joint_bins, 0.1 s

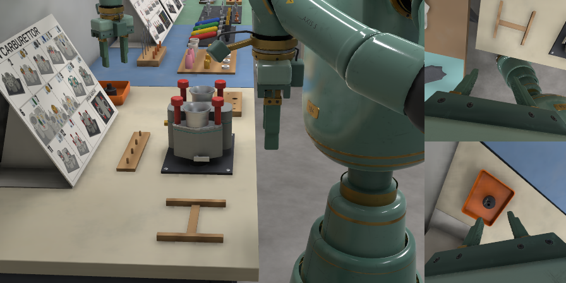R joints 89 58 -97 56 -114 93 -151, 522 -534 111, 0 -1 -100, -85 -52 0, 52. L joints 64 60 -56 138 134 -134 105, 325 245 193, 0 0 -100, -28 -96 0, 72. Torso joints 374. Base. Camera 590 1008 529, -20 -89 -40, -98 22 -1

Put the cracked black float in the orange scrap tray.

133 138 127 146 124 133 134 134 128 128 128 128 128 128 128 166 128 128 128 128
